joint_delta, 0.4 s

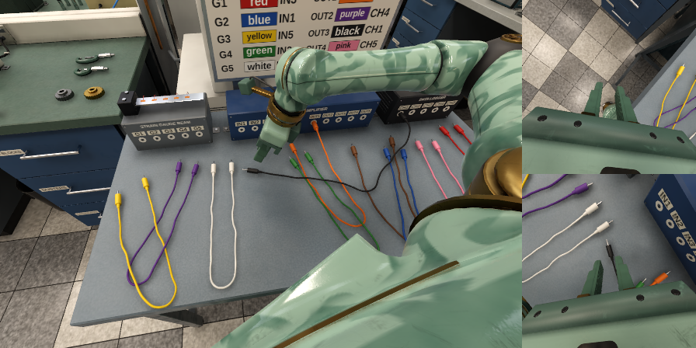R joints 84 69 -83 129 99 -82 43, 430 -243 87, 25 23 -94, 66 -75 0, 23. L joints 75 69 -59 124 109 -111 87, 466 316 152, 34 1 -94, 1 -100 0, 23. Torso joints 308. Base. Head -35 53. Camera 139 -42 475, 49 -34 -80, -57 -82 0

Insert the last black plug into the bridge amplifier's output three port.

R462485492472458538454500 B500500500
